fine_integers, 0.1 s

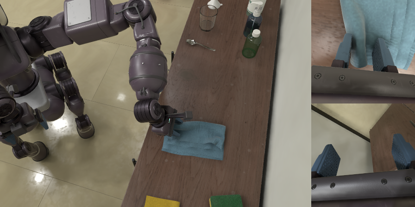R 587 75 956, 0 0 -100, 0 100 0, 94. L 750 517 829, 18 49 -85, 71 -66 -23, 38. Camera 1108 295 1691, -48 20 -85, 47 88 -5
58672,7510,95600,24,31399,45,9400,75040,51685,82925,-24955,-9963,-5030,3838

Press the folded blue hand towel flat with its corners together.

58726,7542,95558,27,31406,42,9400,75469,51400,82479,-24931,-9950,-5011,2839
